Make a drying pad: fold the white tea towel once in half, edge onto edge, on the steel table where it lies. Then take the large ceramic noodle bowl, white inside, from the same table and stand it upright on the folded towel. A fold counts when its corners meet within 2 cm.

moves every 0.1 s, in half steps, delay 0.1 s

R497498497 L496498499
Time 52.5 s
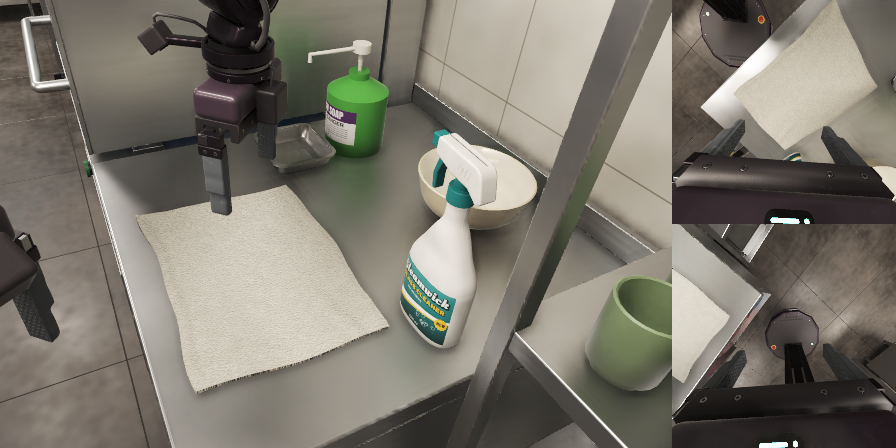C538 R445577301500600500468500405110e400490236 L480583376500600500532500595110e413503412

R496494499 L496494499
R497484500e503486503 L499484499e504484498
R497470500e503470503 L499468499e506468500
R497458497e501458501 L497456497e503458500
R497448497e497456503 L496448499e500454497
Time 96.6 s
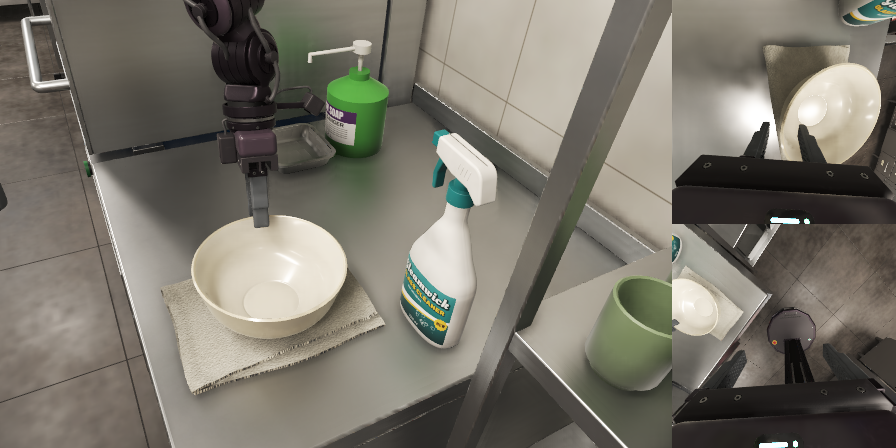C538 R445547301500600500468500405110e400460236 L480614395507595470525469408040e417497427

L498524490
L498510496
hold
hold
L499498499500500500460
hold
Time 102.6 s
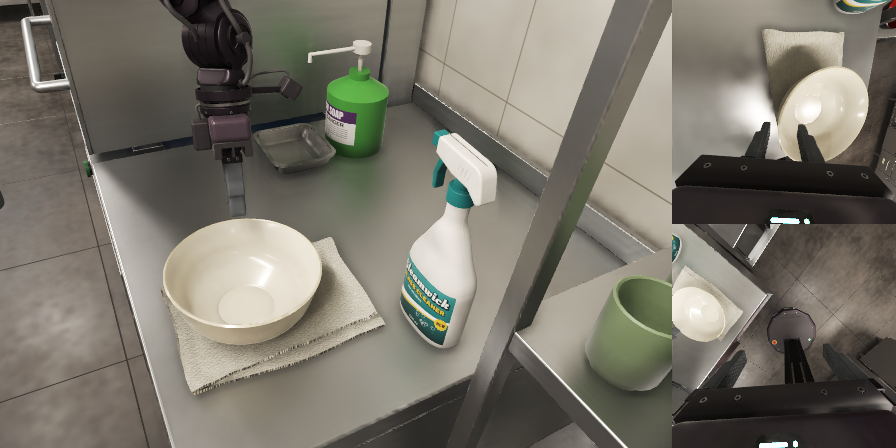C538 R444547300500600500468500405110e400460236 L476604394510595469524468408038e410489425

L590476481491502495500
L597494477490504493500
L596508471491504492500
L592518464492502490500
L586528459491502489500
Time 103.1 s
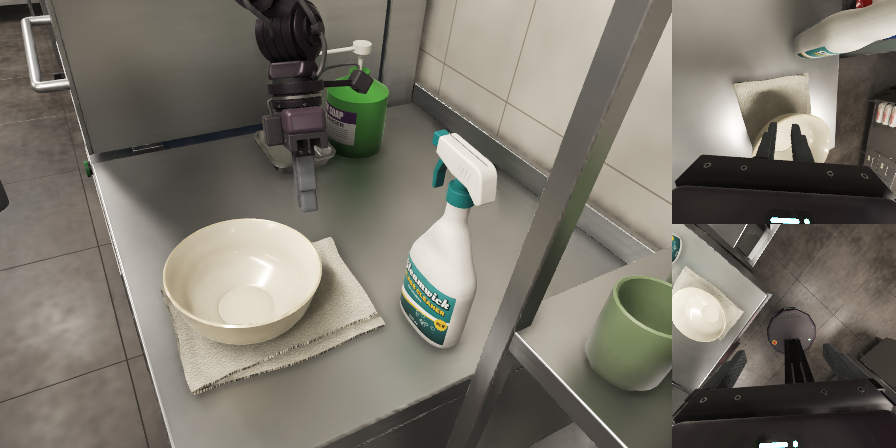C538 R445547301500600500468500405110e400460236 L503603387514591461519459411005e425506429

L579540458491502489500
L569552457492500490500
L556560453494500492500
L537558456497502494500
L521548462
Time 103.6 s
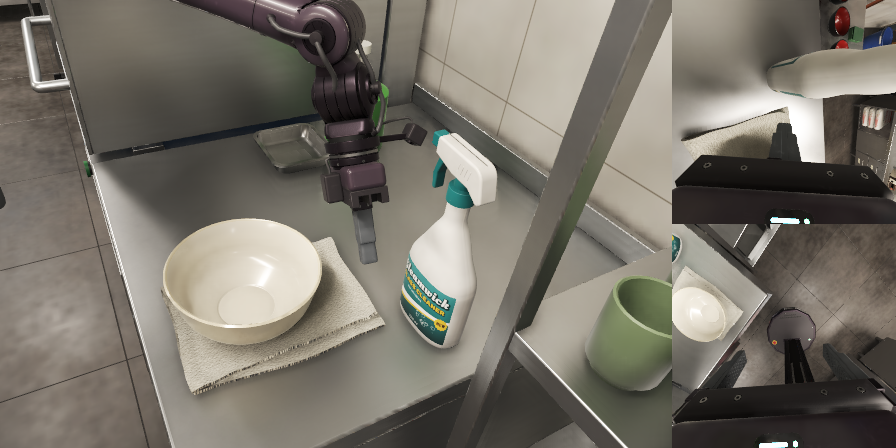C538 R445547301500600500468500405110e400460236 L519616376520587454515451414000e434535427

L509536473
L503524481
L500510492
L499502499
hold
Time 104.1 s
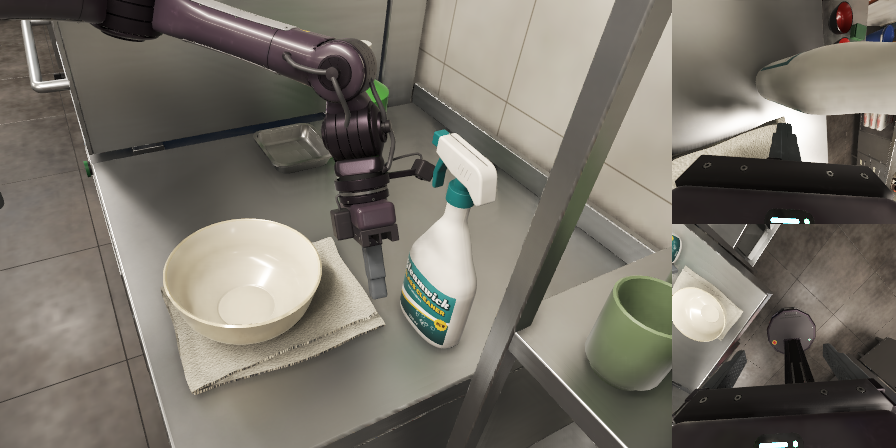C538 R445547300500600500468500405110e400460236 L522624371520587454514451414000e438547422

hold
L497510492
L498522487
L499524486
L501520490
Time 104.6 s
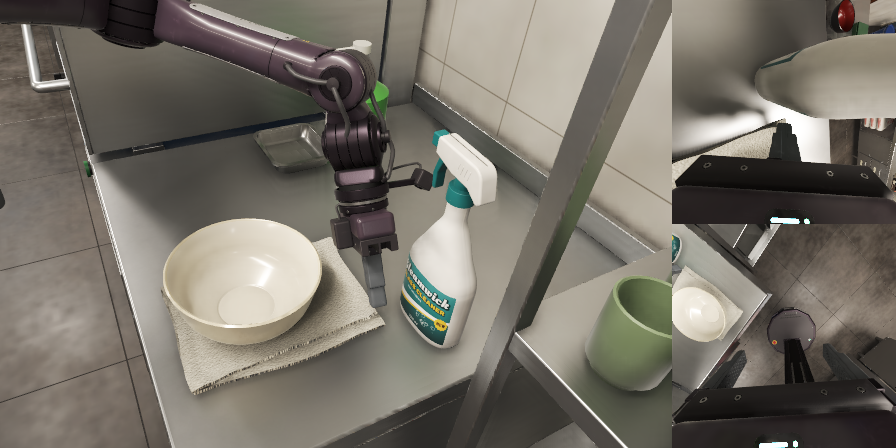C538 R445547300500600500468500405110e400460236 L522628369520587454514451414000e439550421

L500514492
L501508493
L500504494
L497502497
hold
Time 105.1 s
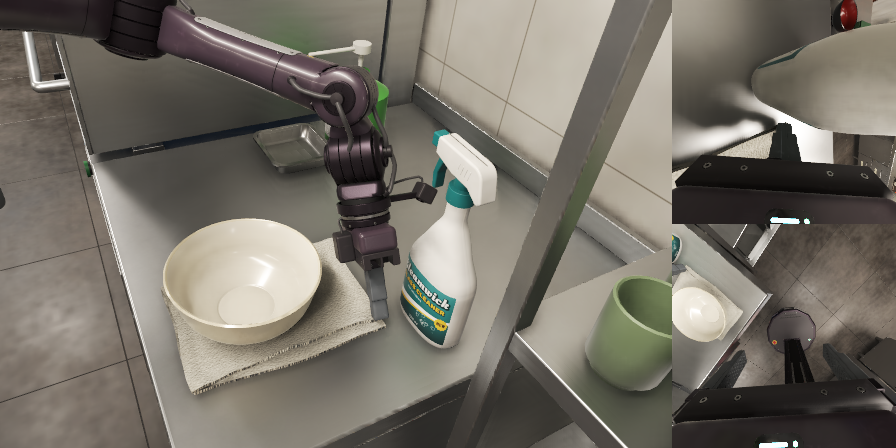C538 R445547301500600500468500405110e400460236 L523631368520587454514451414000e440552419

hold
L499500499
hold
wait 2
L494488503
L491476510
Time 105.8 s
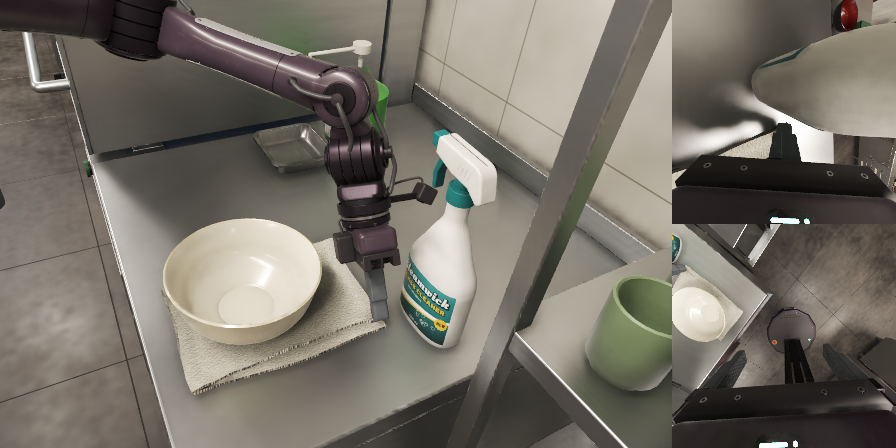C538 R445547301500600500468500405110e400460236 L523631368520587454514451414000e440551420

L486458522
L482440532500498500540
L475430539
L470426543
L463426544
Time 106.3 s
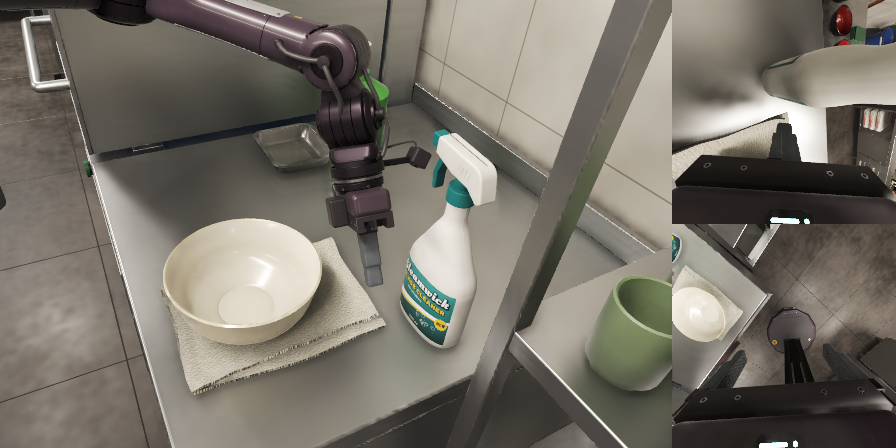C538 R445547301500600500468500405110e400460236 L520619375520587455515452414000e435540426

L458430540e471358514
L456442531
L463454526
L470468519
L479478514
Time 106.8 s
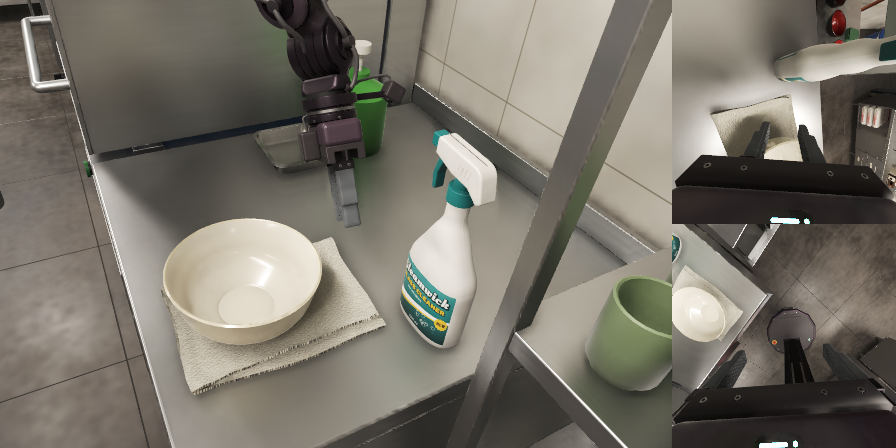C538 R445547300500600500468500405110e400460236 L510603385520587455515452414040e427508429

L488488508
hold
hold
hold
L473500506503500503500
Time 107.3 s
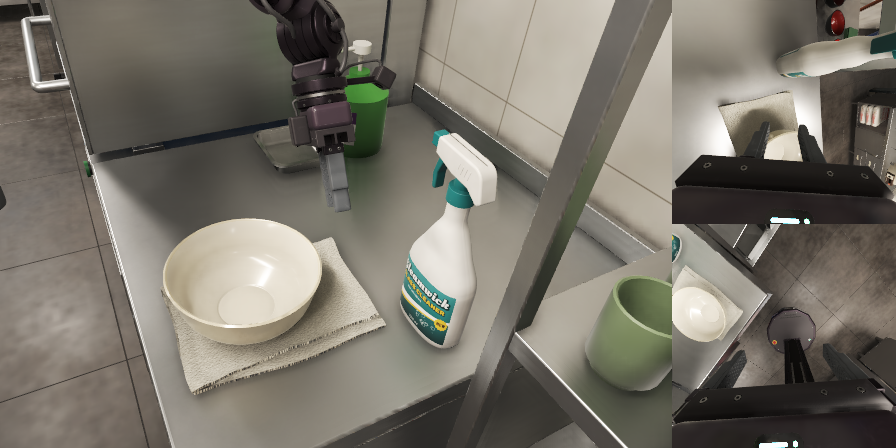C538 R445547301500600500468500405110e400460236 L508600387520587455515451414040e424504428

L444502514507500507500
L419502521510498509500
L401504526512496511500
L392506527513496512500
L395510524513498512500
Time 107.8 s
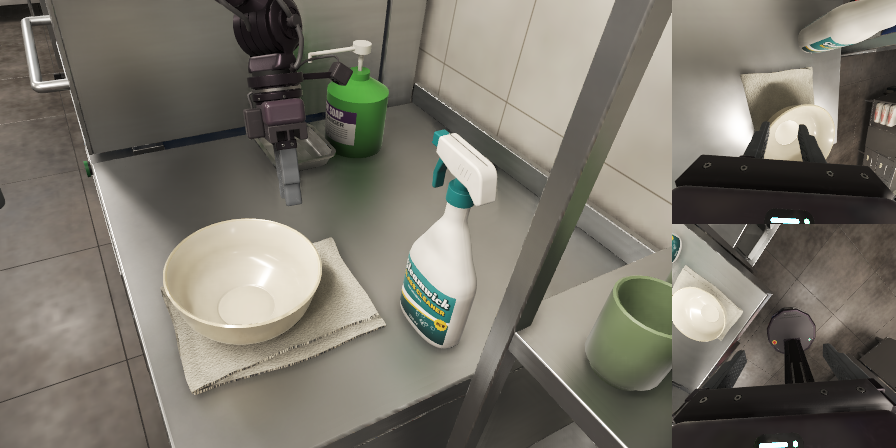C538 R445547301500600500468500405110e400460236 L489601393514592463520460411040e417493426

L413516513512498511500
L434518502509498508500
L462512498
hold
hold
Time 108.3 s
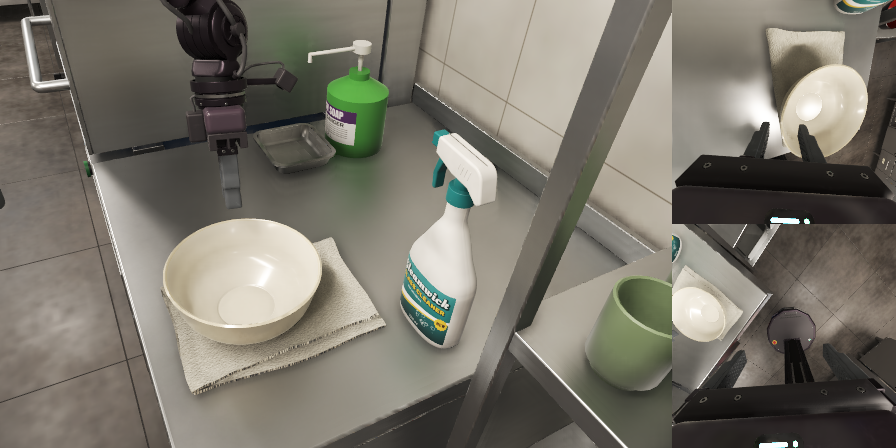C538 R445547300500600500468500405110e400460236 L471605395509595470524469408040e410485422

hold
L498524490
L501548484501500501500
L502554483
L504544487500500500500
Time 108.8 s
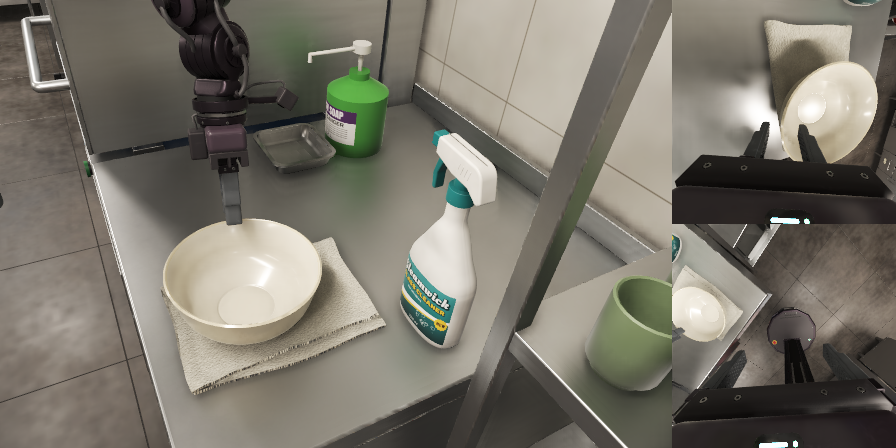C538 R445547300500600500468500405110e400460236 L472612393508595470524469408040e414489424

L499532489
L498522490
hold
L497500497
hold
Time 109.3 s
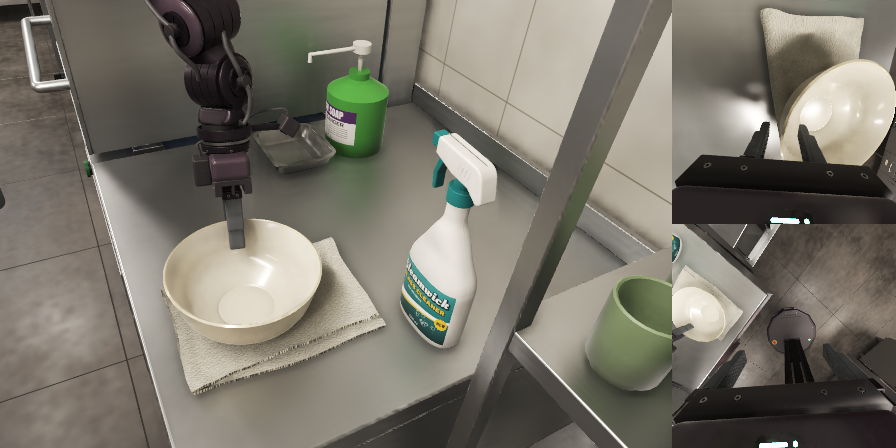C538 R445547301500600500468500405110e400460236 L472619391508595470524469408040e418495427

L499498499500500500460
hold
hold
hold
hold
hold
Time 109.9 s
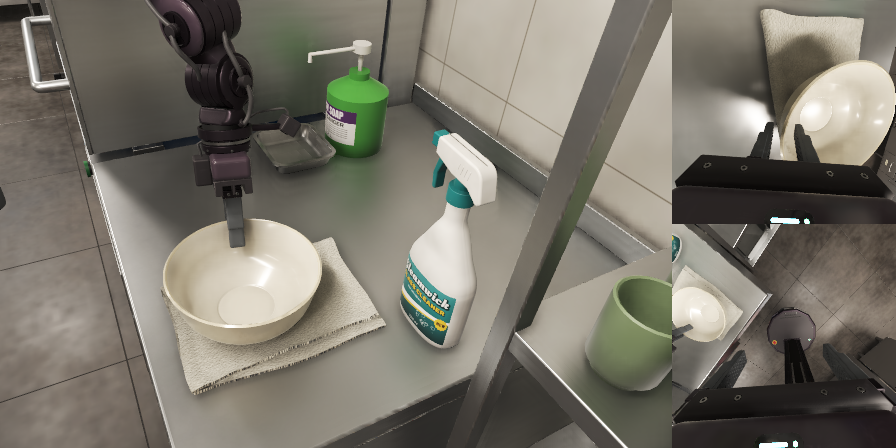C538 R445547301500600500468500405110e400460236 L472619391507595470524469408014e418495427

hold
hold
hold
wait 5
L497476503
L495456514
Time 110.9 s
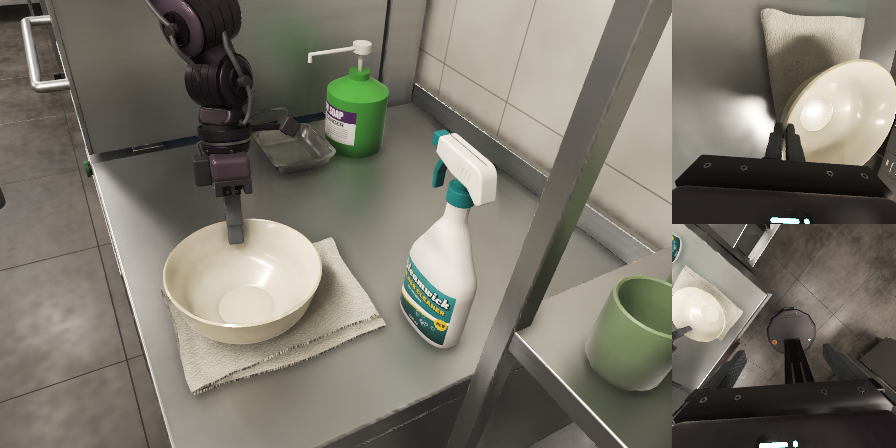C538 R445547301500600500468500405110e400460236 L472619391507595471524470408005e418495427

L489454542
L482460570
L483474587
L482488592
L481498593
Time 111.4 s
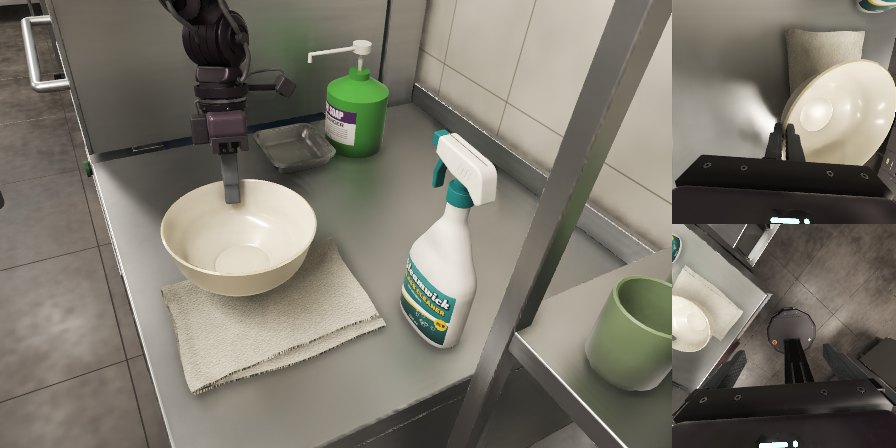C538 R445547300500600500468500405110e400460236 L469610408507595471524470408005e412486423

L481498593497498497500
L480500590
L480504585
L483520563
L489532542
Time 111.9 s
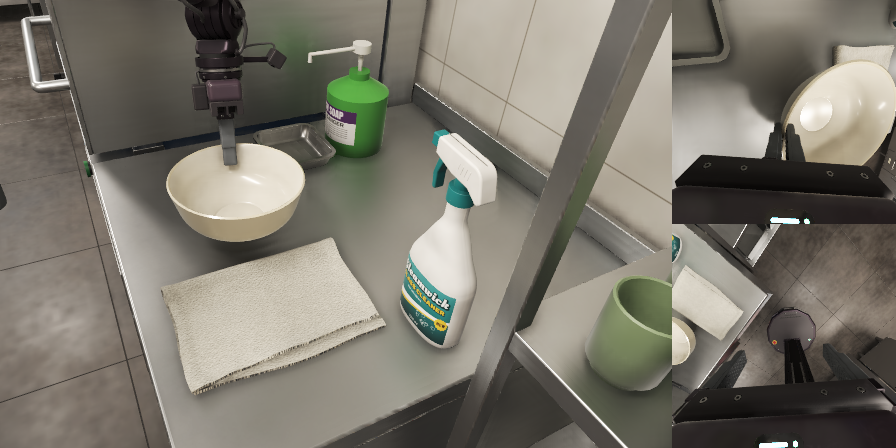C538 R445547301500600500468500405110e400460236 L465611431508595470525469408005e412487423

L494532519
L496524504
L497516497
L497506497
L497500497
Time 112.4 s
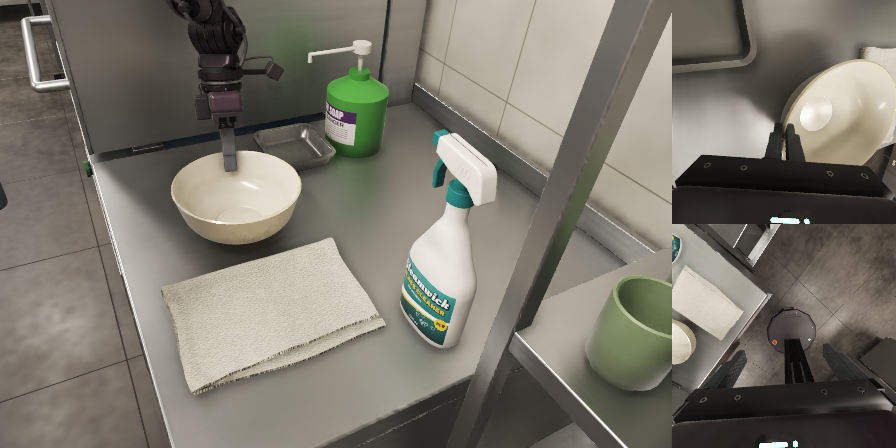C538 R445547301500600500468500405110e400460236 L464620437508595471525470408005e416493426

L499496499496500499500
hold
hold
L497496497496500499500
L496500496499500499531
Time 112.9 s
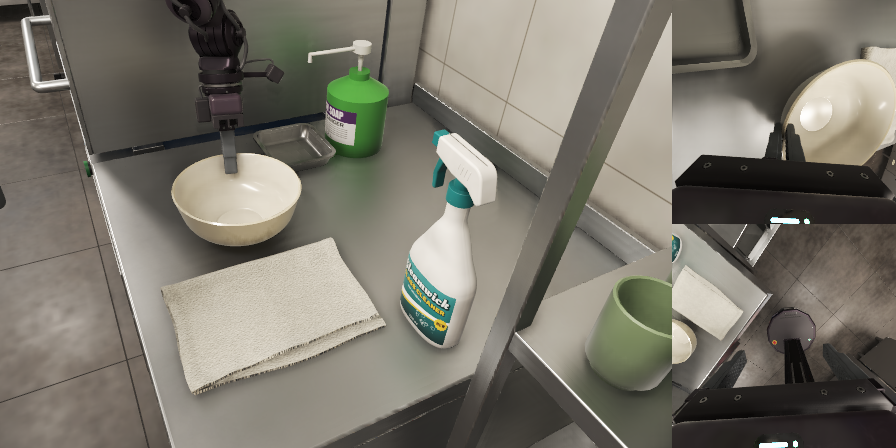C538 R445547301500600500468500405110e400460236 L464621437508595470525469408005e416494426

L497500497
hold
hold
hold
hold
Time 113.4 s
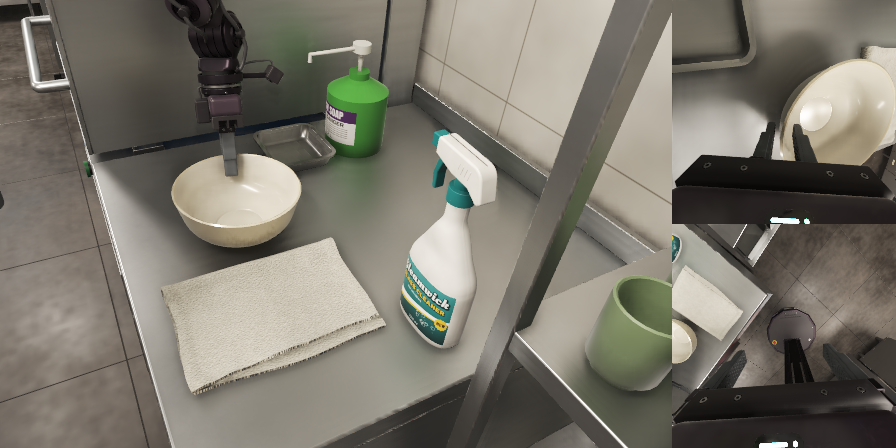C538 R445547300500600500468500405110e400460236 L464621437508595470525469408031e416494426

L497494500
L494478503
L495458509
L496436507494500497500
L503426497491500495500
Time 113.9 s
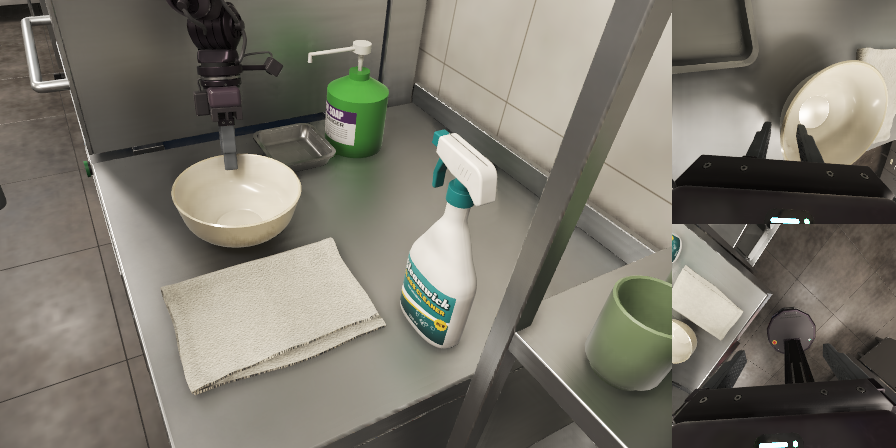C538 R445547301500600500468500405110e400460236 L464615438508595469524468408036e413489424

L518436465490500493500
L535454432488500495500
L544476416490498493500
L546492410495494490492
L548498411504488487500
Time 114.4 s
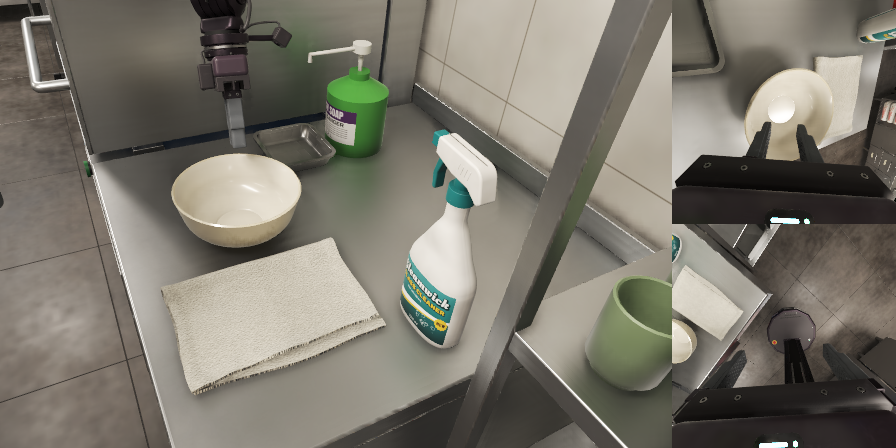C538 R445547300500600500468500405110e400460236 L471603426513591461523459412036e409485422

L547498413509484487500
L547498413513482485500
L548500414516482485500
L548500414516482485500e516530515
L548500414518482486500
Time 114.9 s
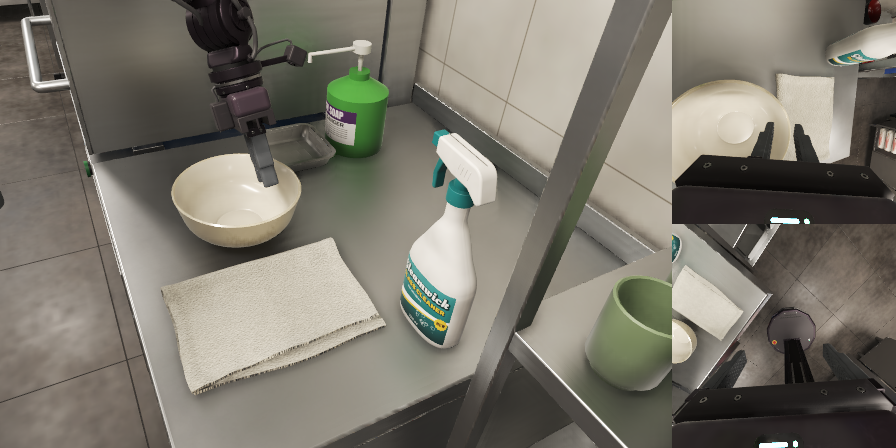C538 R445547300500600500468500405110e400460236 L485603402530592473531464412028e407487424

L550502415519482488500
L548506420522482488500
L549512431521484486500
L548520444519484488500
L550532454519486491500
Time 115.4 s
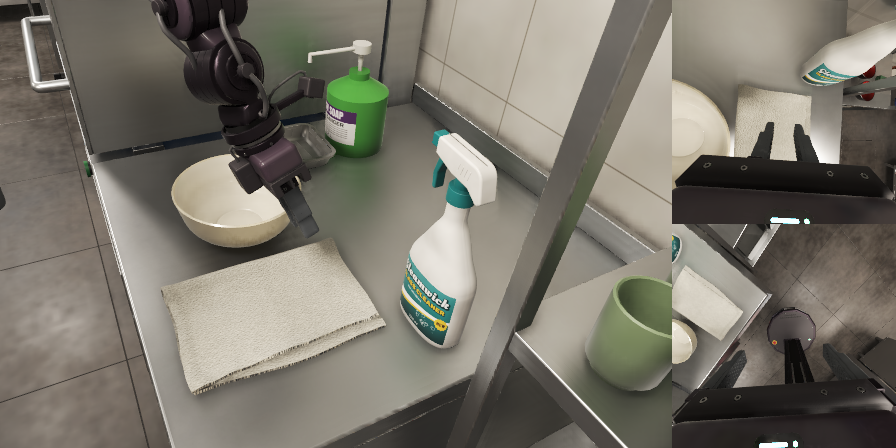C538 R445547300500600500468500405110e400460236 L499605380544590495542475413028e422504429

L552548463518488495500
L548556471515490498500
L540552477513496501500
L532544483510498501500
L521532489507498501500
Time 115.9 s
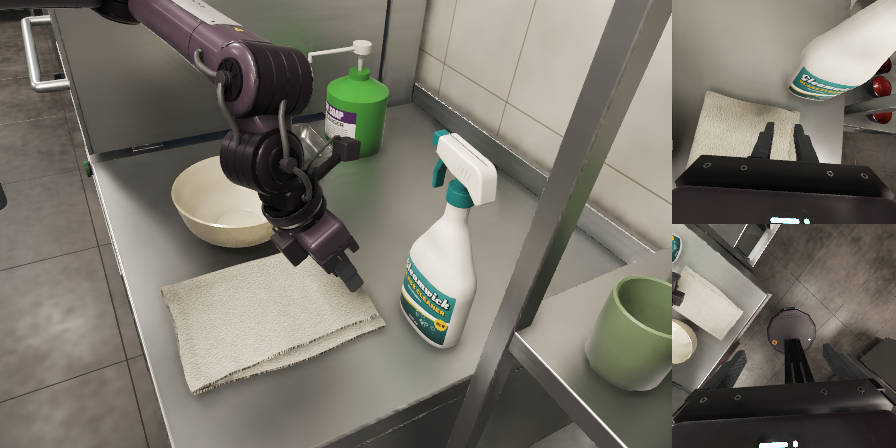C538 R445547301500600500468500405110e400460236 L512618371547588512550486414028e438544423

L511520494
L506508497501500501500
hold
hold
hold
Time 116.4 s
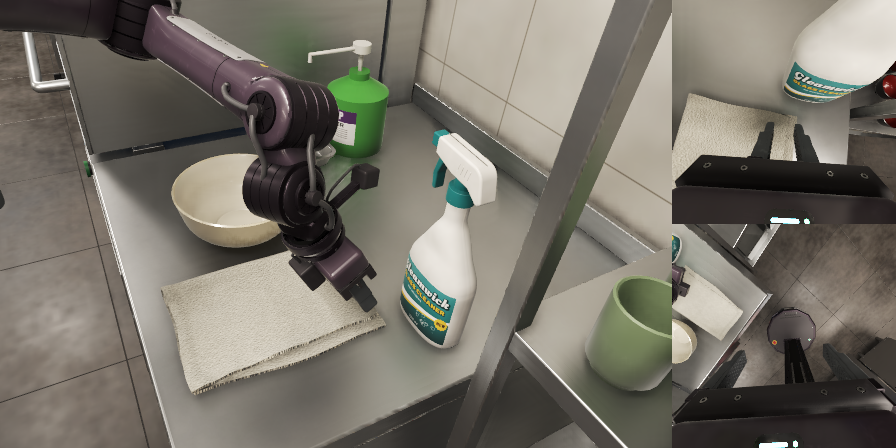C538 R445547301500600500468500405110e400460236 L516623369545588516550490414028e441551419

hold
hold
L497498500
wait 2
L509514502501500499496
L519528506
L520530507500498500500
L516524506
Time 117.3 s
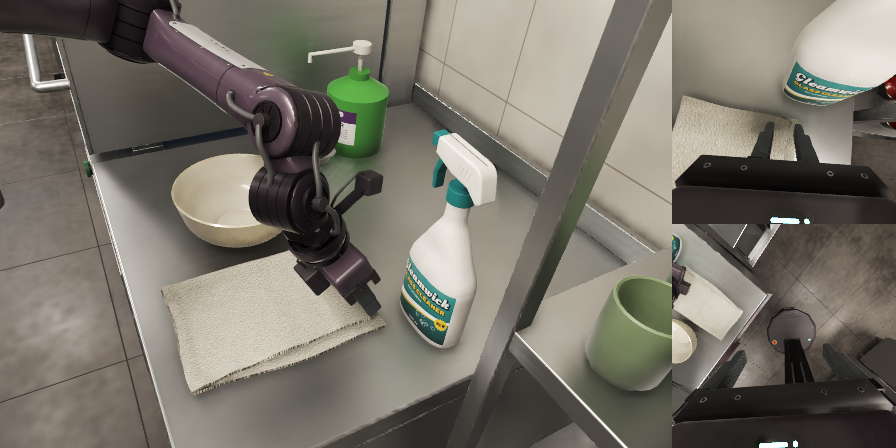C538 R445547300500600500468500405110e400460236 L518626370545588516550490414024e441552418

L509516502
L504508501
L500502500
hold
hold
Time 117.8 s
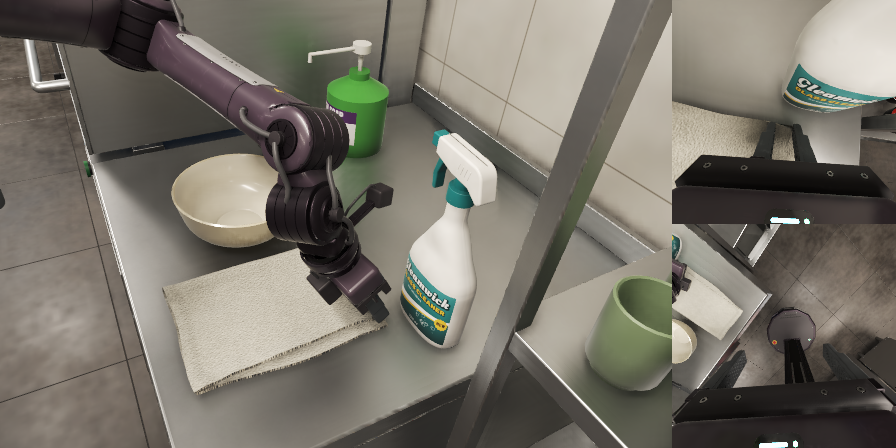C538 R445547300500600500468500405110e400460236 L521631371545588517551490415024e441554417

L499498499500500500496
hold
hold
hold
L499498499500500500496
hold
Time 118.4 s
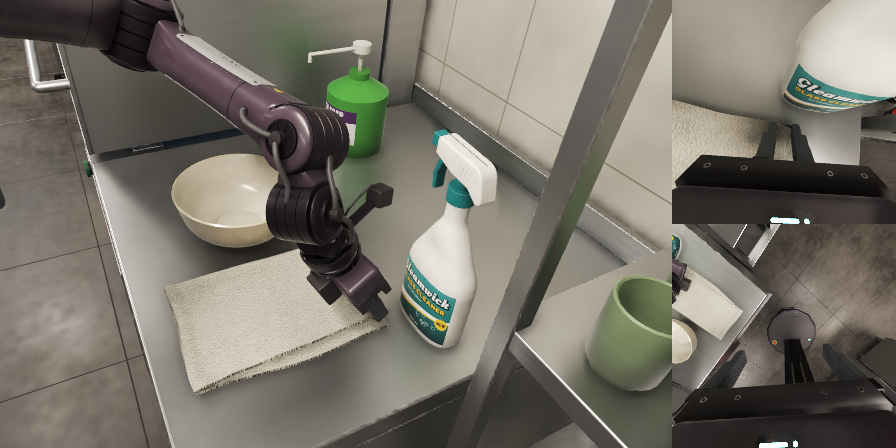C538 R445547301500600500468500405110e400460236 L521631371545588517551490415016e442554417

L497498500500500500496
hold
L497498497500500500497
hold
L499498499501500499497
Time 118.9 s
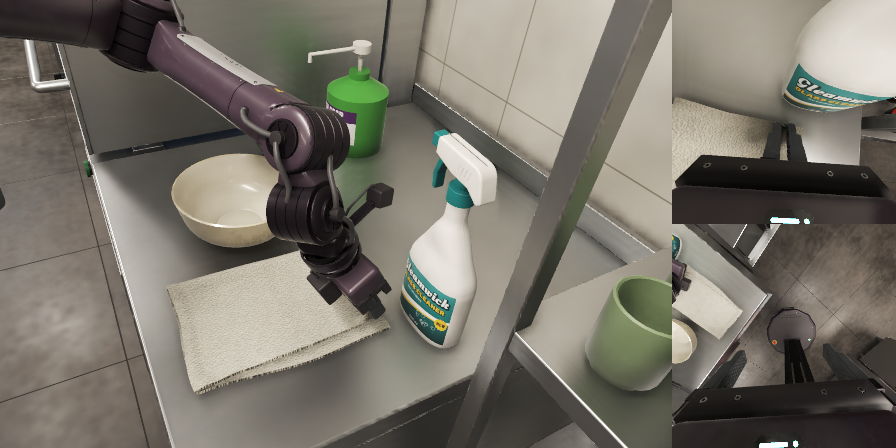C538 R445547301500600500468500405110e400460236 L521631371545588517551490415008e442554417

hold
hold
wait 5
L496482499
L496468499499500501500
L496462496
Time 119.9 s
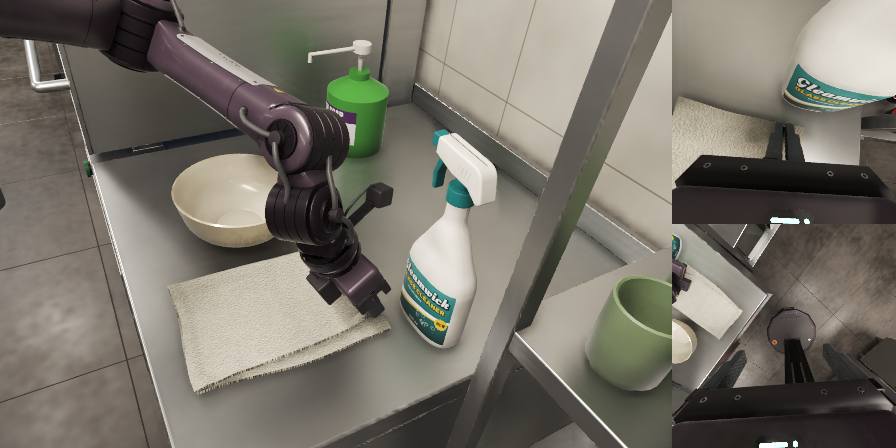C538 R445547301500600500468500405110e400460236 L521628371545588517551490415004e442553417

L497466492
L501476487
L505486483
L502494489
hold
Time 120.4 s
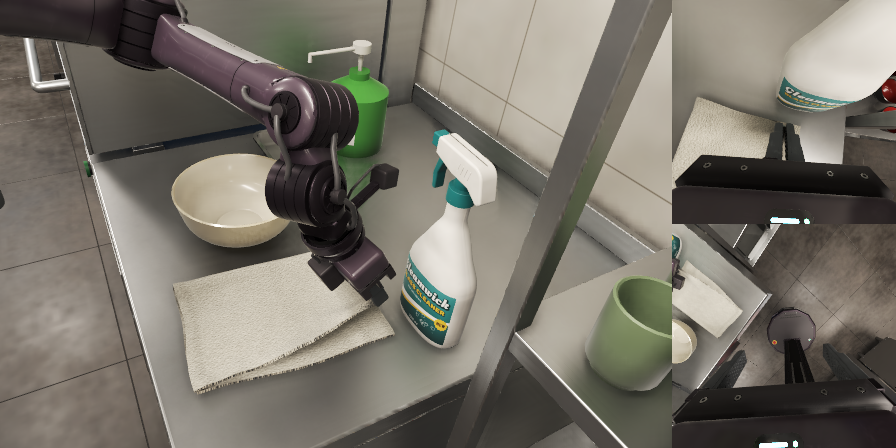C538 R445547301500600500468500405110e400460236 L522623369545588516551490415004e444554416

hold
hold
hold
hold
L501516496500502492500
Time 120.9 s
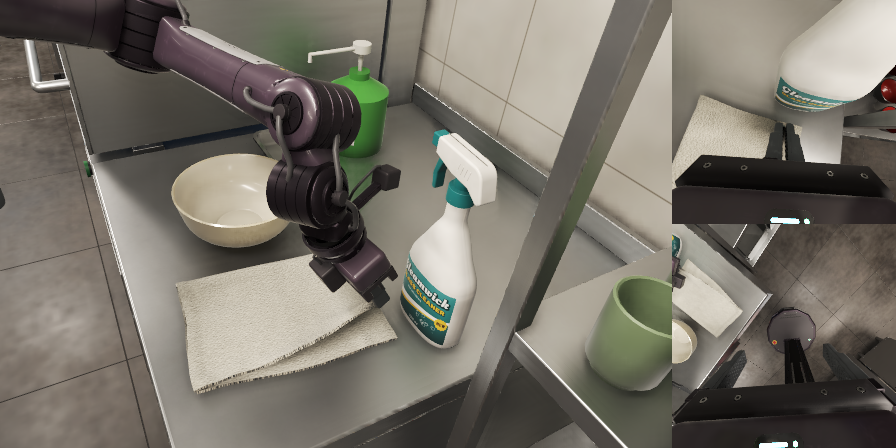C538 R445547301500600500468500405110e400460236 L522622368545588516551490415004e444554415

L504532496498502485500
L503534497499502483500
L503524497499502486520
L500514497500502492500
hold
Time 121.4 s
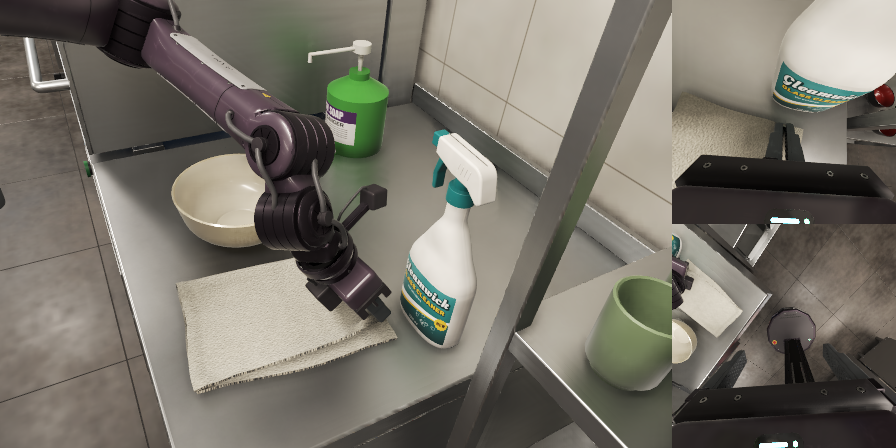C538 R445547301500600500468500405110e400460236 L523630368554583515548484414004e440553419

L497498497
hold
hold
L499496499
L504488490
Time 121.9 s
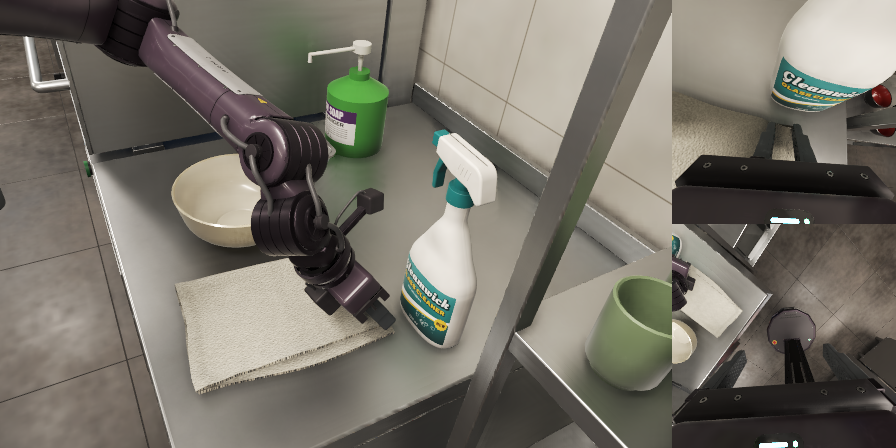C538 R445547300500600500468500405110e400460236 L523630367555582515548483414024e440553419

L512478481
L514478478
L512484478
L506490484
hold
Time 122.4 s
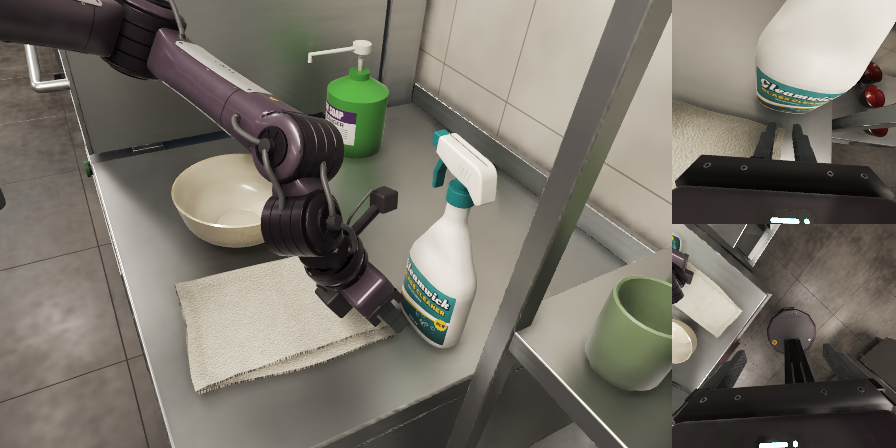C538 R445547300500600500468500405110e400460236 L527626363555582515548483414024e442556415

hold
hold
L507506495
L514516491
L510518492
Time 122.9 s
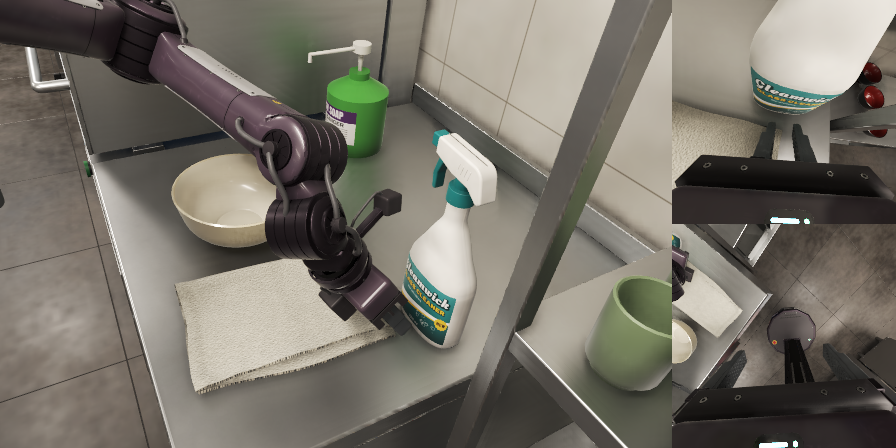C538 R445547301500600500468500405110e400460236 L528627362555582515548483414024e443557414

L503514497500498500500
L499510499
L499506499500500500500
hold
hold
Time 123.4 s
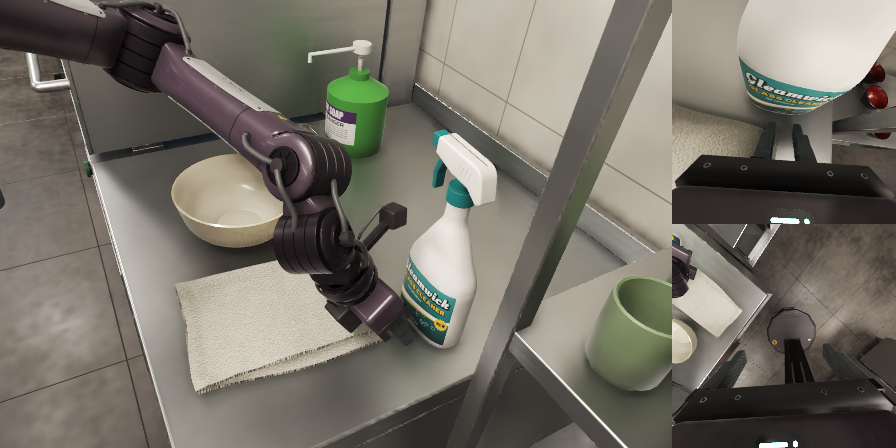C538 R445547301500600500468500405110e400460236 L529631362555582515549484414024e444559413

hold
hold
hold
L497502500
L497504500
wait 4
L494490497
L489478498
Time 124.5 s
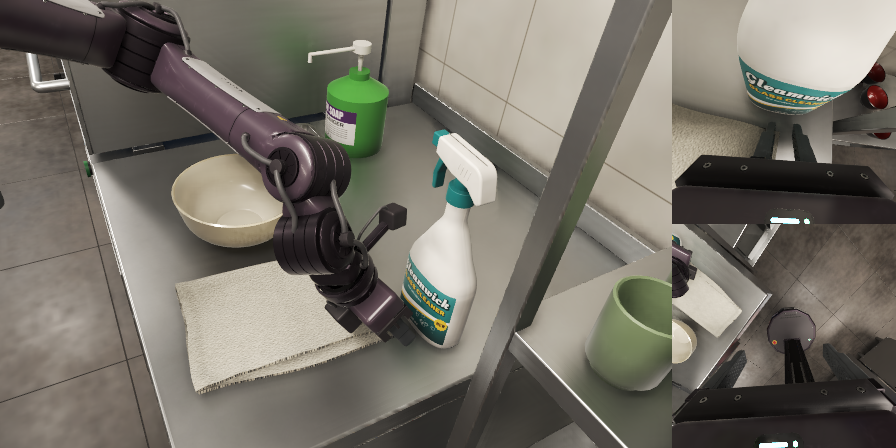C538 R445547300500600500468500405110e400460236 L529631362555582515549484414023e444559413

L475458504494502497500
L460442512489504498500
L451440521485508502500
L450446525483514509512
L453454528482516516500
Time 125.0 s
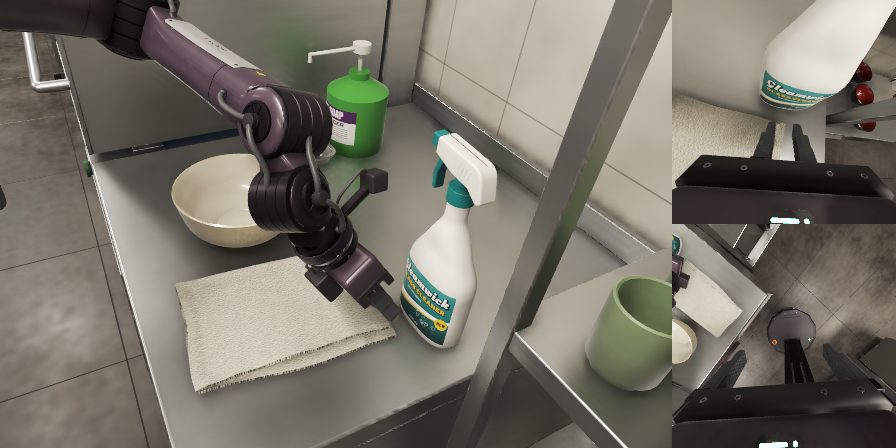C538 R445547301500600500468500405110e400460236 L521619365555584505545476414024e437544424

L458464532484518521500
L459470536484520523500
L460472542484520526500
L458474546486520525500
L459476549487520526500
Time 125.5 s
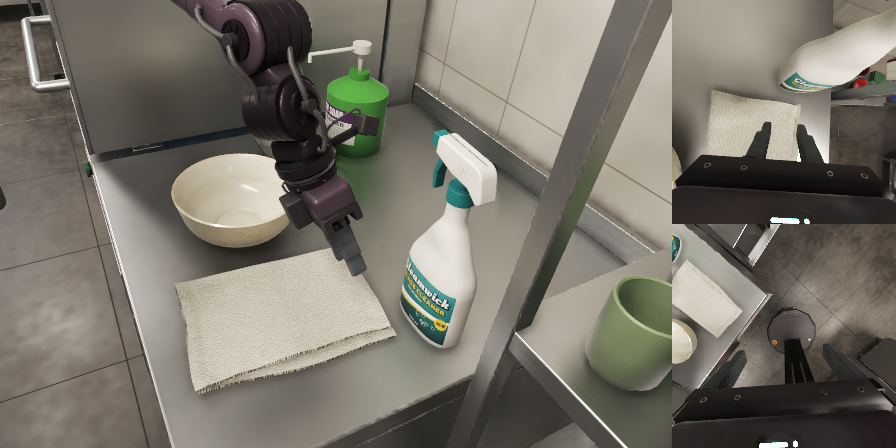C538 R445547300500600500468500405110e400460236 L511611374538592486536472411036e431522429

L460474550487520526500
L461476549489520525500
L467478543491518522500
L473482533492512517500
L484490515496506510500
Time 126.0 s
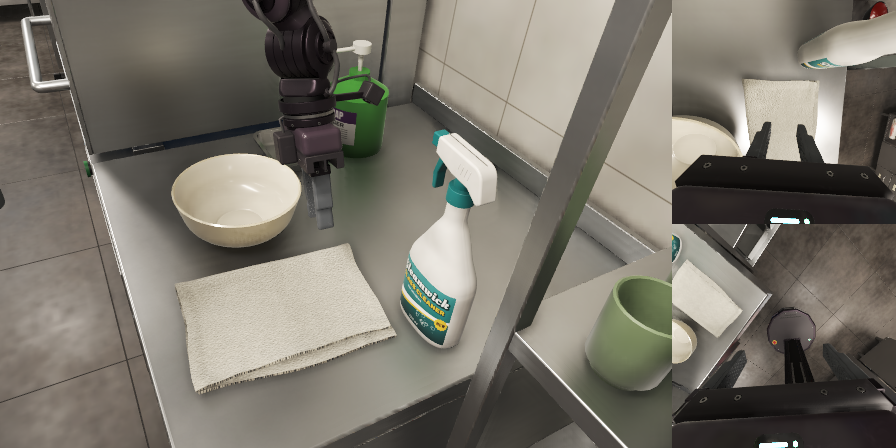C538 R445547301500600500468500405110e400460236 L501605387512595472526469408036e426509429

L492496503
hold
hold
L482500516501500499504
L466500537
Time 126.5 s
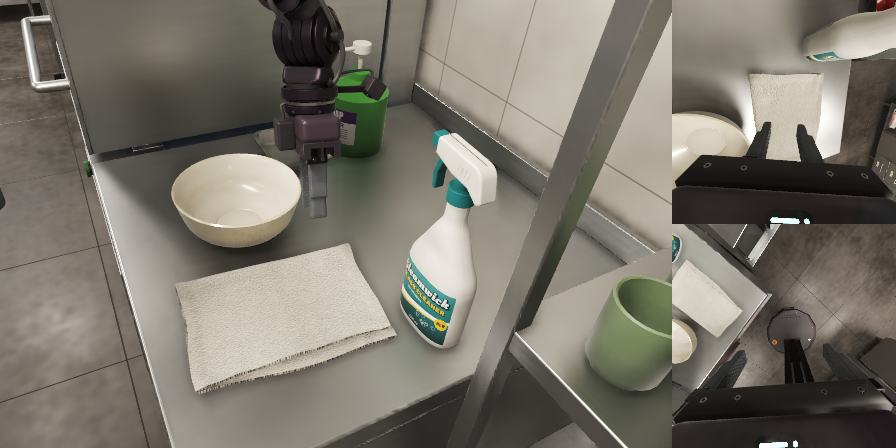C538 R445547300500600500468500405110e400460236 L499603389507595470525469408036e426508429

L453496555
L445496566
L440498572
L439500574
L440500572
